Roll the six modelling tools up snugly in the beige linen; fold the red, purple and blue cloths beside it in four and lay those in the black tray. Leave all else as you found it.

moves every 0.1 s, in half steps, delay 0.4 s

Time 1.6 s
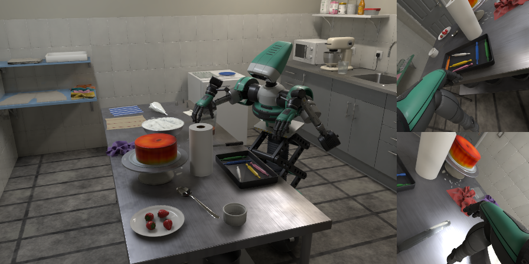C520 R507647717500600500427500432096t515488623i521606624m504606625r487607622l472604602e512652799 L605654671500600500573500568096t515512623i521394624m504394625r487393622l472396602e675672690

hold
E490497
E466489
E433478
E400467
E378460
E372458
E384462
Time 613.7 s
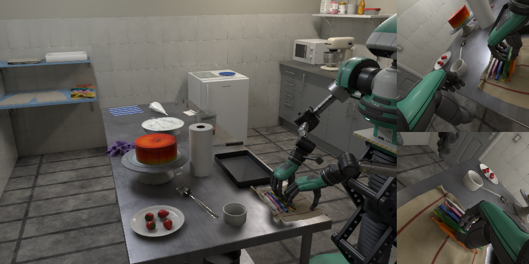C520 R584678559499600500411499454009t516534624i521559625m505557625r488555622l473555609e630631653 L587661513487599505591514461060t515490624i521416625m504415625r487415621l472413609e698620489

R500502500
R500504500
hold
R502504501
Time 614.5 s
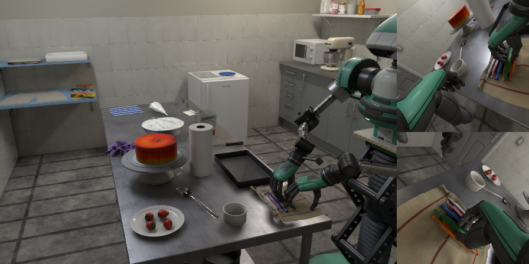C520 R584680559499600499412499452009t516534624i521559625m505557625r488555622l473555609e630631653 L587661513487599505591514461060t515490624i521416625m504415625r487415621l472413609e698620489

hold
hold
hold
hold
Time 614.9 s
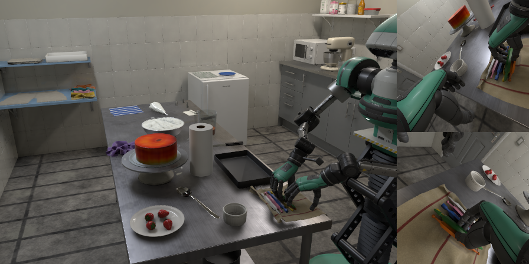C520 R584680559499600500412499453009t516534624i521559625m505557625r488555622l473555609e630631653 L587661513487599505591514461060t515490624i521416625m504415625r487415621l472413609e698620489

hold
Rt499508498i499495499m500497499
Rt500502500i500499500m500499500r500499500
Rt500499500i500501500m500501500r500501500l500501500
Rt500499500i500502500m500502500r500502500l500502500
Rt500499500i500502500m500502500r500503500l500503500
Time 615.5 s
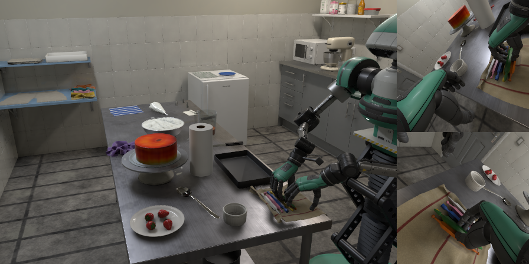C520 R584680559499600499412499453009t516534625i521559625m505557625r488555622l473555609e630631653 L587661513487599505591514461060t515490624i521416625m504415625r487415621l472413609e698620489

Rt500498500i500503500m500503500r500503500l500503500
Rt500496500i500504500m500506500r500507500l500508500
Rr500508500l500508500
Rl500507500
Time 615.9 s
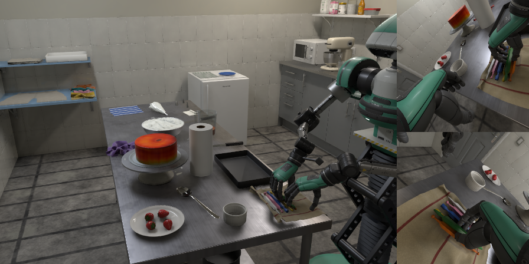C520 R584680559499600499412499453013t516532625i521561625m505559625r488556622l473557609e630631653 L587661513487599505591514461060t515490624i521416625m504415625r487415621l472413609e698620489

Rl500504500
Rt500500499r500501499
hold
hold
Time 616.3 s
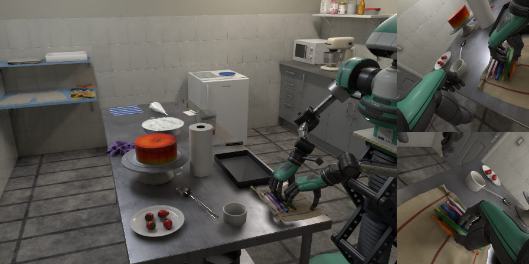C520 R584680559499600499412499453022t516528625i521565626m505565625r488565622l473566609e630631653 L587661513487599505591514461060t515490624i521416625m504415625r487415621l472413609e698620489

hold
R499498502
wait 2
R500496500
R502492501
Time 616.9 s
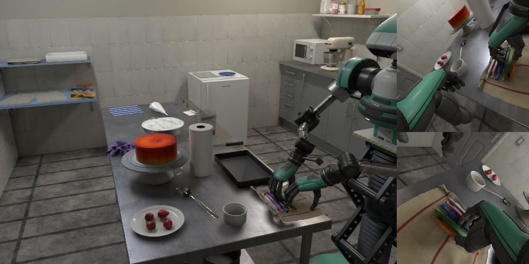C520 R584680559499600499412499452022t516528624i521565626m505565625r488566621l473568609e630631653 L587661513487599505591514461060t515490624i521416625m504415625r487415621l472413609e698620489

R502486501
R500482500
R500480500
R500482500
R500488500
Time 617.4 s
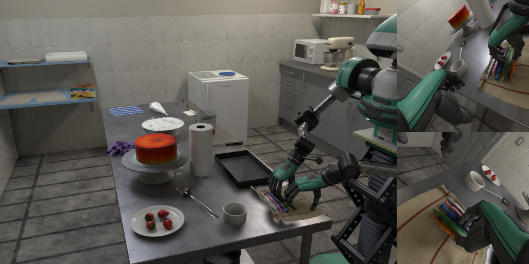C520 R584678559499600499412499453022t516528624i521565626m505565625r488566621l473568609e630631654 L587661513487599505591514461060t515490624i521416625m504415625r487415621l472413609e698620489

hold
hold
R492498504499500504500t499499500i500502500m499502500r500501500l500502500
R483498507498502506500t499493500i500508500m499508500r500507500l500507500
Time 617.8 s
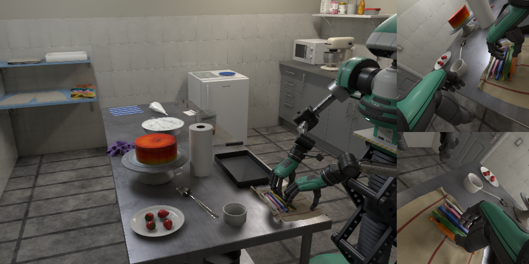C520 R584675559499600499412499452022t516528624i521565626m505565625r488566621l473568609e629630654 L587661513487599505591514461060t515490624i521416625m504415625r487415621l472413609e698620489

R473498510495506509500t500491500i500509500m500509500r500509500l500509500
R464496513494508511500m500507500
R461496516493508513500
R461496516493508513500
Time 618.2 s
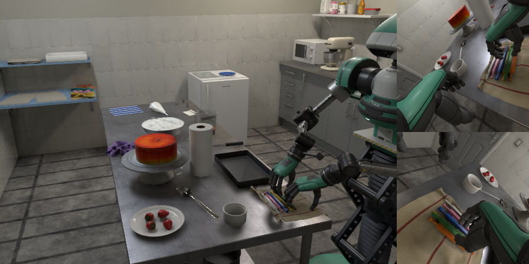C520 R583674560497600499412497453024t515527624i521566626m504566625r488567621l473569609e629630654 L587661513487599505591514461060t515490624i521416625m504415625r487415621l472413609e698620489

R461502516495508513500
R460504518495510513500
R460506518495510513500
R461504516493510513500
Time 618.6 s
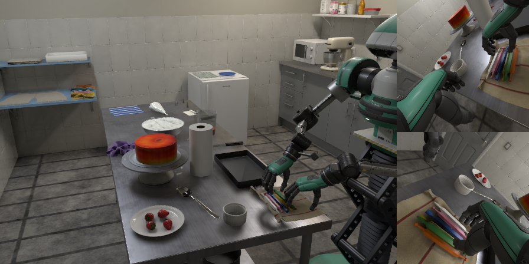C520 R575674562490599495410489458040t515519624i521574626m504574625r488575621l473577609e630630657 L587661513487599505591514461060t515490624i521416625m504415625r487415621l472413609e698620489

R468502512494508511500
R478502509497504508500
R488500504
R496498501499502502500
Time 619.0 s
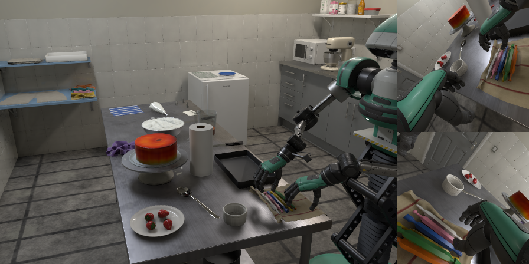C520 R566675565480598493409479464040t515519624i521574626m504575625r488575621l473577609e630630658 L587661513487599505591514461060t515490624i521416625m504415625r487415621l472413609e698620489

hold
R502500501500500500500
hold
R500500500
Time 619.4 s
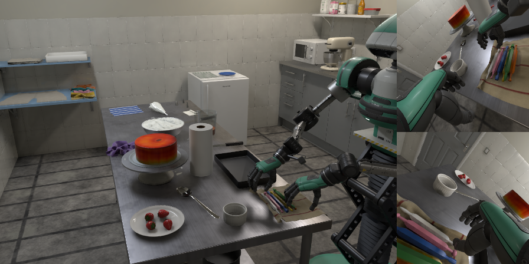C520 R562675567476597492409474467040t515519624i521574626m504575625r488575621l473577609e630631658 L587661513487599505591514461060t515490624i521416625m504415625r487415621l472413609e698620489

R500504500
R500508500
R500512500
R500512500
R500512500e496498499
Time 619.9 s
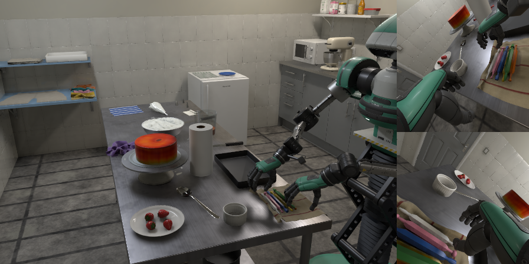C520 R562675567476597491409474468040t515519624i521574626m504575625r488575621l473577609e631631658 L587661513487599505591514461060t515490624i521416625m504415625r487415621l472413609e698620489

R500510500
R500508500
R500508500
R503508499
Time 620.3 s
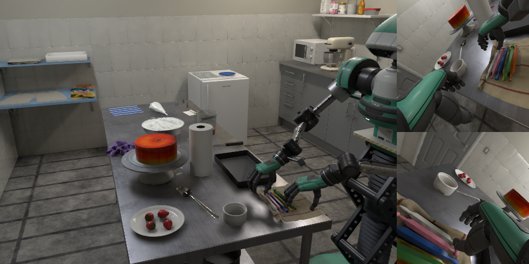C520 R562678567476597492409474468040t515519624i521574626m504575625r488575621l473577609e631631657 L587661513487599505591514461060t515490624i521416625m504415625r487415621l472413609e698620489

R503506499
R501504498
R501504498
hold
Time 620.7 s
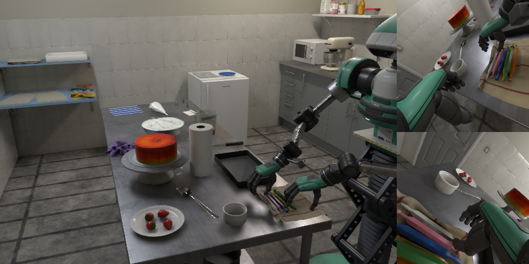C520 R562680567476597491409474468040t515519624i521574626m504575625r488575621l473577609e631631657 L587661513487599505591514461060t515490624i521416625m504415625r487415621l472413609e698620489

R502502501
Rt500500501
hold
hold
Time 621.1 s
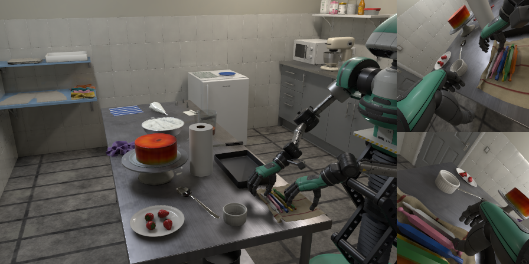C520 R562680566476597491409474468040t515519624i521574626m504575625r488575621l473577609e631631657 L587661513487599505591514461060t515490624i521416625m504415625r487415621l472413609e698620489

hold
hold
hold
R498498499
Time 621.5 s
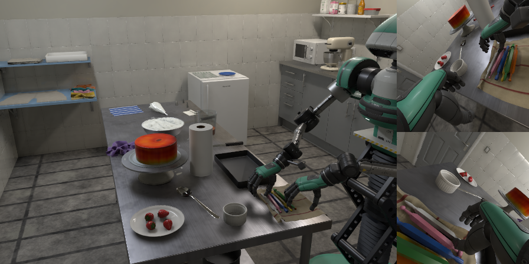C520 R562681566476597491409474468040t515519625i521574626m504575625r488575621l473577609e631631657 L587661513487599505591514461060t515490624i521416625m504415625r487415621l472413609e698620489

R494496498
R491496497
R489498496
R487498495
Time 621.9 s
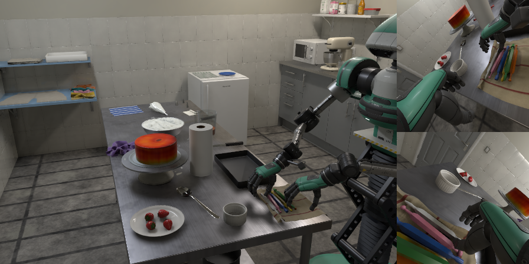C520 R562681566476597491409474468040t515519625i521574626m504575625r488575621l473577609e631631657 L587661513487599505591514461060t515490624i521416625m504415625r487415621l472413609e698620489

R487498495
R486500497
R489500496
R491498497
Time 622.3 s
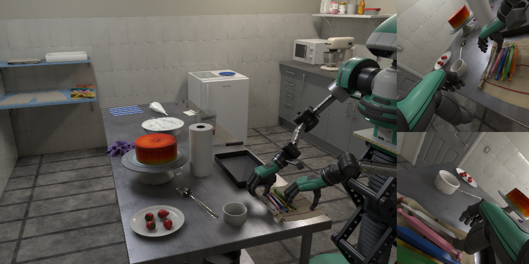C520 R559680566476597492409474468040t515519625i521574626m504575625r488575621l473577609e630631655 L587661513487599505591514461060t515490624i521416625m504415625r487415621l472413609e698620489

R494498498
R500496500
R504492501
R507486505
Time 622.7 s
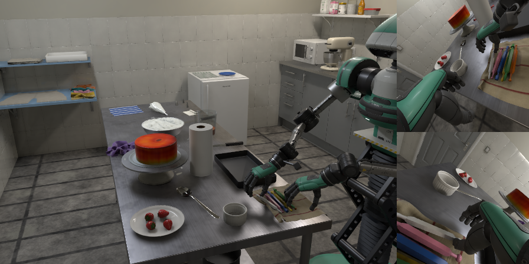C520 R557680565476597491409474468040t515519625i521574626m504575625r488575621l473577609e630630653 L587661513487599505591514461060t515490624i521416625m504415625r487415621l472413609e698620489

R509482505
R508486503
hold
hold
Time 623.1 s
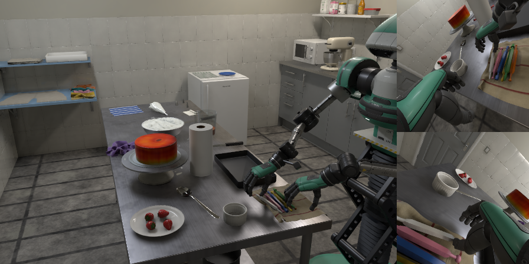C520 R557679565476597491409474468040t515519625i521574626m504575625r488575621l473577609e629630654 L587661513487599505591514461060t515490624i521416625m504415625r487415621l472413609e698620489

hold
R501500496503496497500t500506500i500494500m500494500r500495500l500494500
R505498491505494493500m500490500r500490500
R509496486505490487500t500507500i500494500m500495500r500494500l500494500
R512498483506486483500t500506500i500495500m500495500r500496500l500495500
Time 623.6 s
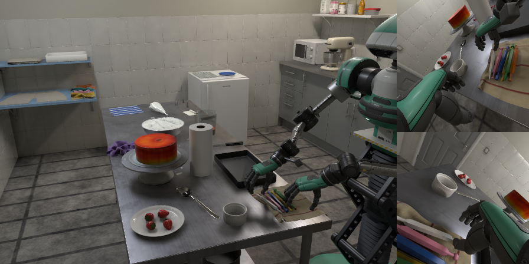C520 R558677565476597492409474467040t515519625i521574626m504574625r488575621l473577609e630630655 L587661513487599505591514461060t515490624i521416625m504415625r487415621l472413609e698620489

R513500481508484482500t500505499m500499500r500498500
R514500479508484484500t500502500m500498500l500499500
R513502481507486486500t500504499i500498500r500498500l500499500
R513504486507488487500t499500500i500499500m500499500
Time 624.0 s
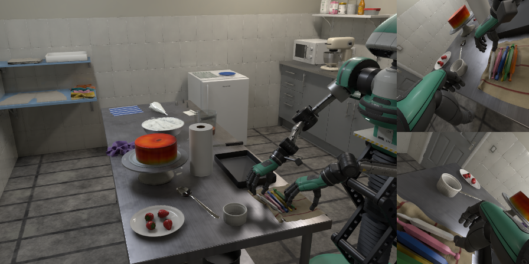C520 R560677563484599494410483461025t515527625i521567626m504567625r488567621l472570609e627628653 L587661513487599505591514461060t515490624i521416625m504415625r487415621l472413609e698620489

R510506489503490491500
R508508490502492494500
R504512495501496496500
R503512497
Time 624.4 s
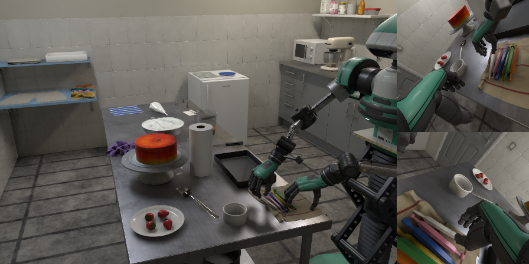C520 R563678559495600498413495451019t515531624i521564626m504565625r488565621l472567609e625626649 L587661513487599505591514461060t515490624i521416625m504415625r487415621l472413609e698620489

R500510500
R500508500
hold
hold
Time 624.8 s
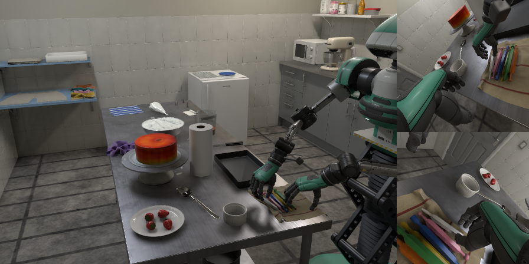C520 R564680558499600499415498448020t515529624i521564626m504565625r488565621l472567609e625625647 L587661513487599505591514461060t515490624i521416625m504415625r487415621l472413609e698620489

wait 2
R501498498
R501500498
R499502497
R498504499502502501500
R496504499
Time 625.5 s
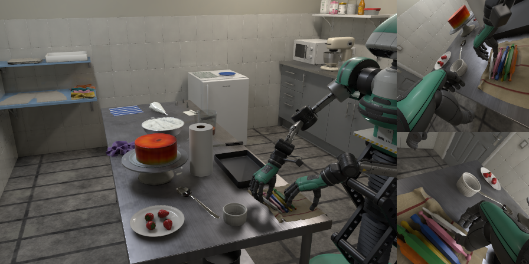C520 R564681558499600499415498448020t515529624i521564626m504565625r488565621l472567609e625626647 L587661513487599505591514461060t515490624i521416625m504415625r487415621l472413609e698620489

R494504498500500500500
R494502498
R498502499
R500502500
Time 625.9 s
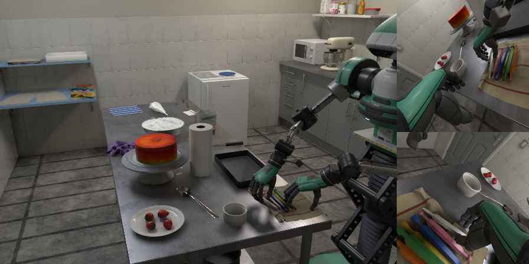C520 R564681557498600500414498448020t515529624i521564626m504565625r488565621l472567609e625626646 L587661513487599505591514461060t515490624i521416625m504415625r487415621l472413609e698620489

hold
hold
hold
R502502501500492500500t500503500i500496500m500497500r500498500l500498500e495494507
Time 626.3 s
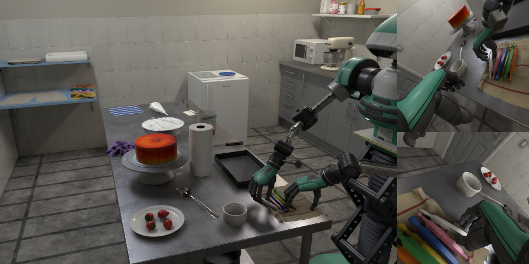C520 R563682557498600500415498448020t515529624i521564626m504565625r488565621l472567609e625626645 L587661513487599505591514461060t515490624i521416625m504415625r487415621l472413609e698620489

R502502501500486500500t500505500i500494500m500495500r500496500l500496500e494492511
Ri500494500m500495500r500496500l500495500
R499500502498496499500t500505500i500494500m500495500r500496500l500496500
Rt500500499i500499500m500495500r500496500l500496500
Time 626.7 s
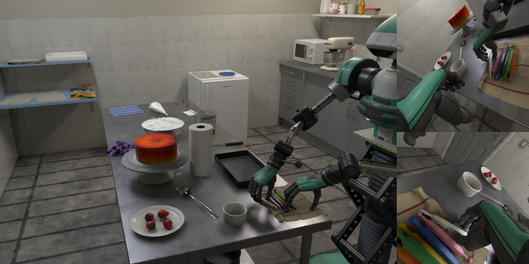C520 R564683557498600500416499446019t515530624i521563626m504564625r488564621l472567609e625625646 L587661513487599505591514461060t515490624i521416625m504415625r487415621l472413609e698620489

Rt501506498i499495498m500498499r500492500l500492500
Rt501511497i499493497m500497498r500492500l500492500
Rt501514496i499492497m500497498
Ri500492498r500498499
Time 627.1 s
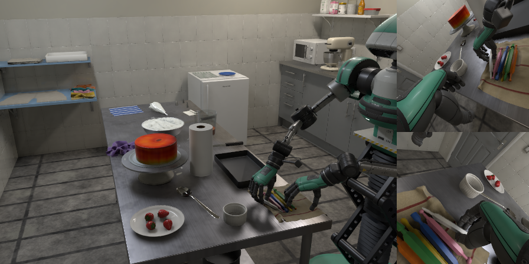C520 R564683557499600499418498442012t515532625i521559626m504559626r488559621l472561609e624625647 L587661513487599505591514461060t515490624i521416625m504415625r487415621l472413609e698620489

Rt501513497r500498499
hold
hold
R502498501
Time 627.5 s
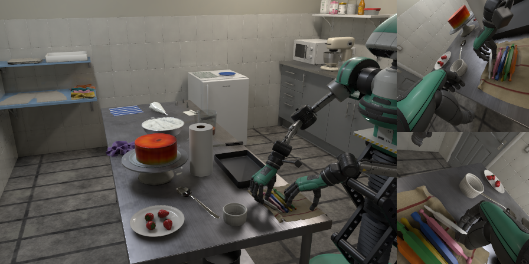C520 R564683557499600499418498442010t515533624i521558626m504558625r487553622l472553609e624625647 L587661513487599505591514461060t515490624i521416625m504415625r487415621l472413609e698620489

R502494501
R502488501
R500482500
R500480500
